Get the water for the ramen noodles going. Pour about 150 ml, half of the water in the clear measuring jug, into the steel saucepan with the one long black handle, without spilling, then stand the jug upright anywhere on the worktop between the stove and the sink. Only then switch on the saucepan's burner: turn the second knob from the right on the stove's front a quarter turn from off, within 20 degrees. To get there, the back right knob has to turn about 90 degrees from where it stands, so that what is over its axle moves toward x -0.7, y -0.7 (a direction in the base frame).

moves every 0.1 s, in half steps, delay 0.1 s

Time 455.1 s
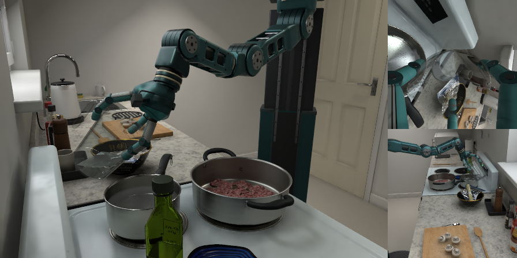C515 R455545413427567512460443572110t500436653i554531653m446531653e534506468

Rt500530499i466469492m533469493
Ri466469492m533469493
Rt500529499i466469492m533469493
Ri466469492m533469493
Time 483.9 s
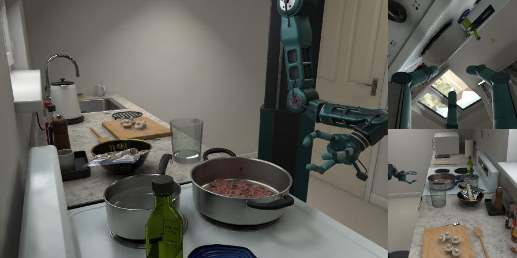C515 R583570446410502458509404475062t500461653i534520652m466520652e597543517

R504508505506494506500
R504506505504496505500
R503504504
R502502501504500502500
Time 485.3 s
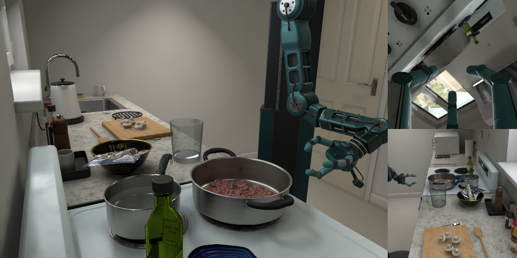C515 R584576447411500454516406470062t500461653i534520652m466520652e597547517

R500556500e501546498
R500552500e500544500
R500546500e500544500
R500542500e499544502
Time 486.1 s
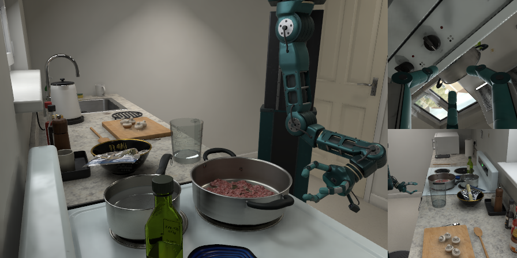C515 R584597447411500454516406470062t500461653i534520652m466520652e597565517

R500542500e499544502
R500544500e499544502
R500544500e500544500
R500544500e500544500
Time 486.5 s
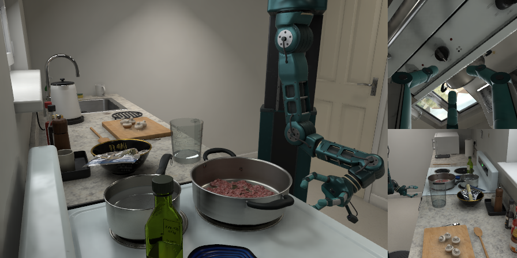C515 R584606447411500454516406470062t500461653i534520652m466520652e597574517

R500542500e499544502
R500538500e499544502
R500532500e498544504
R500520500e499532502
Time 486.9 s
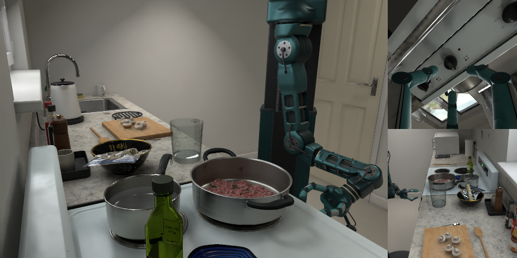C515 R584614447411500454516406470062t500461653i534520652m466520652e597583517

R500508500
hold
hold
hold
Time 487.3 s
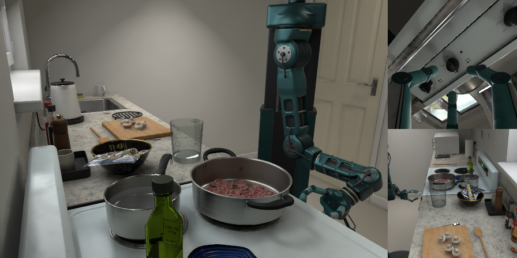C515 R584616447411500454516406470062t500461653i534520652m466520652e597587518

R498502499
R495502497
R491500495502500501500t500504499i495497499m505497499
R489500494t500502500i498499500m502499500
R486500492502500501500t500504499i496497499m505497499
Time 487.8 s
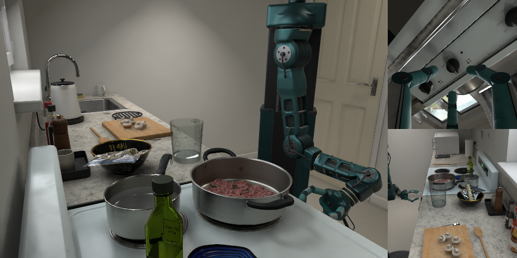C515 R583616446411500454516406470060t500462652i533519652m467519652e597587517

R481500490502500501500t500508498i490494497m510494497
R479500489t500501500i499499500m501499500
R477500488504500502500t500498501i503502501m497502501
R475500487i505503502m495503502
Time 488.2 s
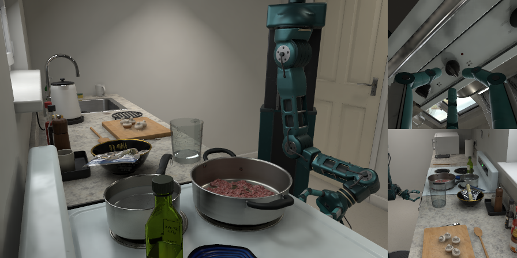C515 R580616444411500454516406469045t500468651i526515650m474515651e596587517

R475500487504500502500
R475502487
R478502486504498502500
R480500487
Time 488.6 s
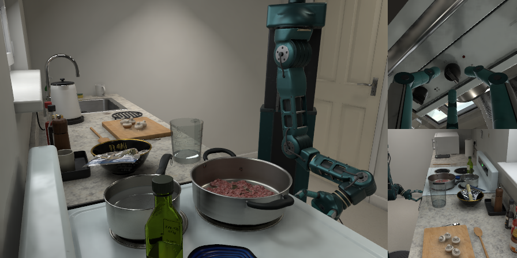C515 R575616442411500455517407467054t500465652i530518652m470517652e595587517

R481500490502500501500
R482500491502500501500
R486500492
R491500495502500501500
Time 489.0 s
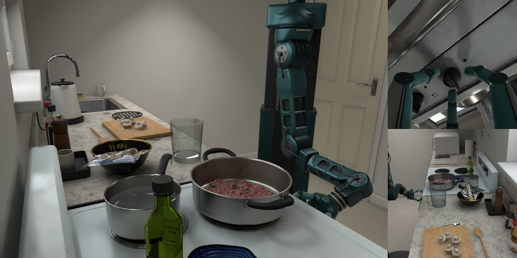C515 R571616439411500454518408465054t500465652i531518652m470517652e594587516

R495500497
hold
R498500499
Rt500502500i498499500m502499500
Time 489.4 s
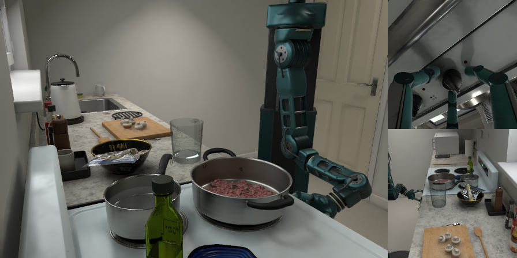C515 R569616438411499454519408464054t500465652i531518652m470517652e594587516

Rt500508500i493496500m507496500
Rt500511500i490494500m510494500
Rt500511500i490494500m510494500
Rt500503499i494497498m506496498
Rt500508495i489493493m514492492
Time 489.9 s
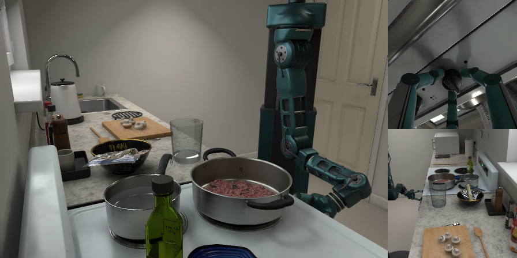C515 R569616438411499454519408464036t500475653i522513653m476514653e594587516

Rt500512493i484491490m519489489
Rt500513494m519489489
Rt500514494i483490491m521488489
Rt500516493i481489489m524486487
Rt500517492i480488488m525485485
hold
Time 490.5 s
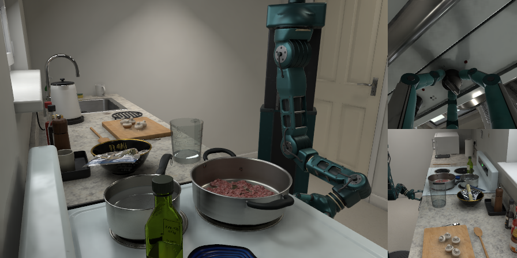C515 R569616438411499454519408465032t500476651i520511651m478513652e594587516

Rm525485486
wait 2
R503502499499500497500
R503502499496500495500
R503502499491500495500
R503502499489500494500
R503502499488498493500
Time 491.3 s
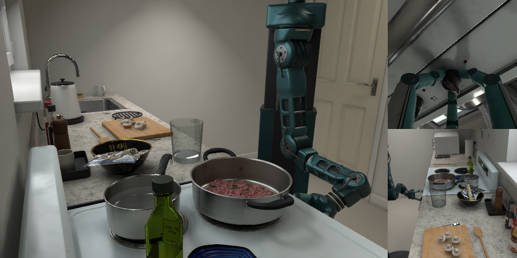C515 R569616438411500455517407468032t500476651i520511650m478513652e594587516

R502502501484498492500
R504502502481500490500
R503502499479500489500i480489489m524485486
R504502502477500488500m524485485
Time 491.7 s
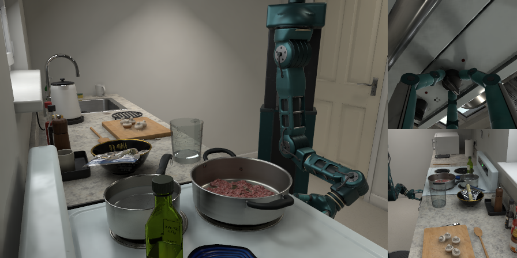C515 R569616438411500454512404476032t500476651i520511650m478513652e593588518

R504502502474498486500m525484485
R504502502472498485500m524484486
R504502502470500484500m524484486
R504502502470500484500m524484486
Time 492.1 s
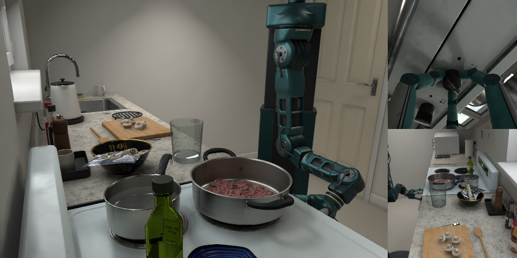C515 R569615438411500454502400496032t500476651i520511651m478513652e591588522

R504502502468500483500m524484486
R504502502466500484500m524484485
R504502502466500484500m524484485
R504502502466498482500m524484485
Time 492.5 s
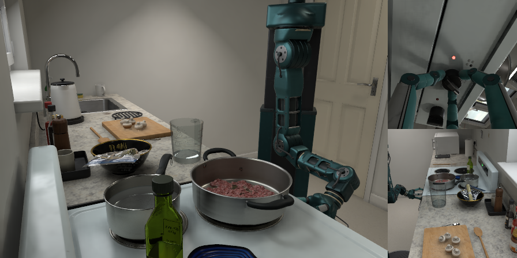C515 R569615438411500455491402518032t500476651i520511651m478513652e589588525

R504502502465498481500m524484485
R504502500465500481500m524484485
R504504500466500484500m524484485
R504504500466498484500m524484485
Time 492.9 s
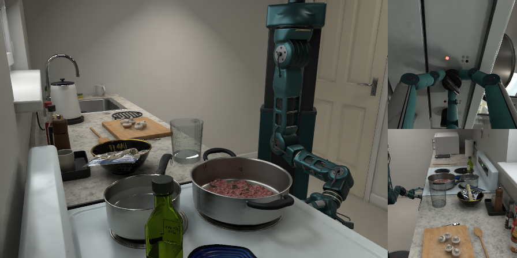C515 R569615438411500455479411541032t500476651i520511651m478513652e587588529

R504504500468498483500m524484485
R504504500468498483500m524484485
R504504500470500484500m524484485
R504504500470500484500m524484485
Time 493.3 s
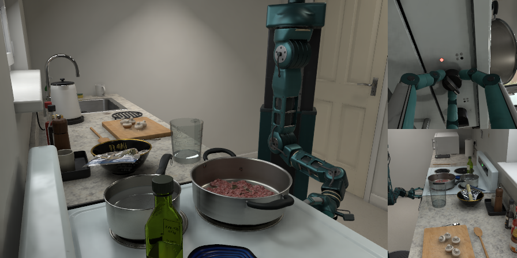C515 R569615438411500454469426560032t500476651i520511651m478513652e586588532

R504504500472500485500m524484485
R504504500475498487500m524484485
R504504500479498489500m524484485
R504504500479498489500m524484485
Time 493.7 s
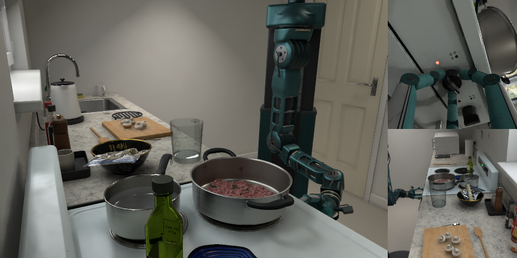C515 R569615438411500455463443573032t500476651i520511651m478513652e585588534

R505504498481500490500m524484485
R505504498484500492500m524484485
R505504498488500493500m524484485
R505504498489498494500m524483485
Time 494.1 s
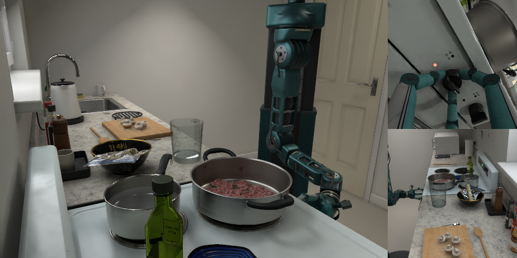C515 R569615438411500455460455580032t500476651i520512651m478513651e584588534

Rm524483485
R503504499496500498500m524483485
Rm524483485
R505504498499500497500m524483485
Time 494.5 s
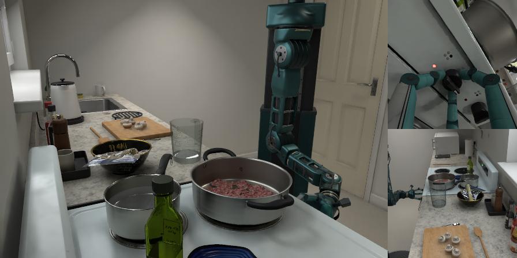C515 R569615438411499455458461582032t500476651i520512651m478513651e584588535

Rm524483485
Rm524483485
Rt500512495i484491493m518487490
R503502499t500504498i495497498m506495497
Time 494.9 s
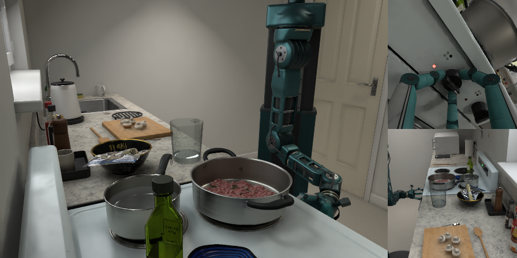C515 R569615438411500455458461582032t500476651i520512651m478513651e584588535

R502500501t500499500i501500500m499500500
Rt500499500
Rt500499500i501501500m499501500
Rt500498500i501501500m499501500
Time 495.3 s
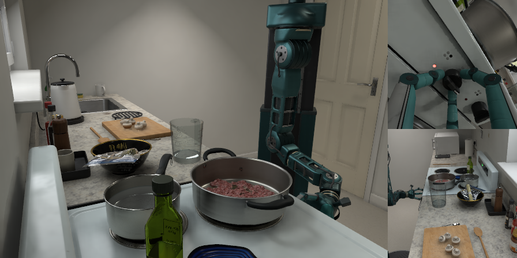C515 R569615438411500454458461582036t500474651i522513651m476514652e584588535

Rt500494500i506503500m495503500
Rt500489501i511506500m491505500
R500500500t500490501i510506501
R502500501
R504500502t500497501
